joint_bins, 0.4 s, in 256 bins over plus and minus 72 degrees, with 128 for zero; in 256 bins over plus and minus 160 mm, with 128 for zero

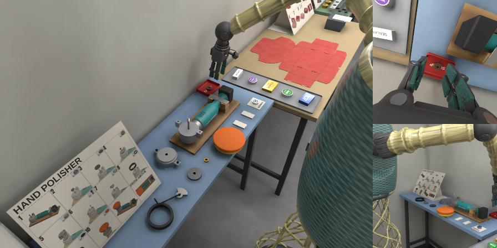R joints 110 58 40 93 97 50 -151, 764 -497 115, 12 0 -99, 0 100 0, 46. Torso joints 804. Base. Camera 162 527 929, 44 -55 -71, -80 -59 -4

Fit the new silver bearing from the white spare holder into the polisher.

138 141 121 145 120 135 133 106 128 128 128 128
